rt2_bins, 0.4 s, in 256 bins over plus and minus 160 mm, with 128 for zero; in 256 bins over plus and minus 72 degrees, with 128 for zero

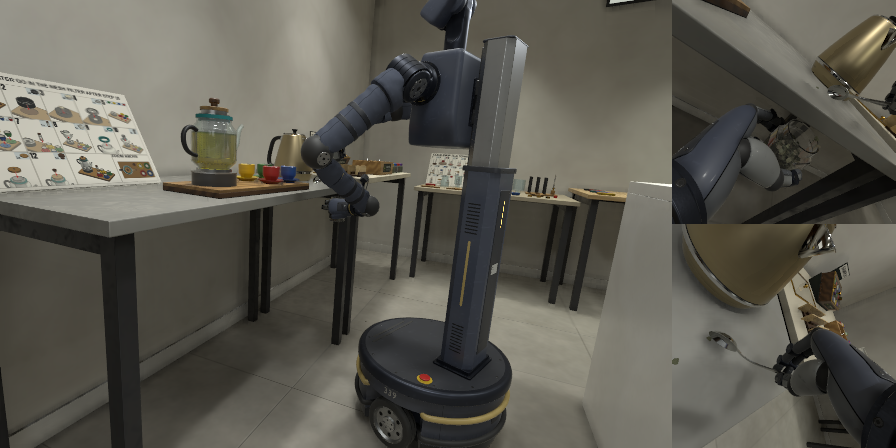R 523 3 866, -1 -35 -94, 91 -39 14, 0, tips 13 42 124, 23 52 124, 5 54 125, -10 43 56, -22 42 51. L 426 94 721, 67 -70 -26, -72 -69 0, 56, tips 15 -11 125, 24 -82 125, 7 -83 126, -10 -43 56, -22 -41 51. Base. Camera -559 1161 931, 67 -72 -19, -72 -69 7

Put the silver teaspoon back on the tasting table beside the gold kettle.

0 115 139 127 130 127 129 255 128 128 128 128 128 128 128 128 128 128 128 128 128 128 128 128 128 128 128 128 128 146 128 128 128 128 128 128 128 128 128 128 128 128 128 128 128 128 128 128
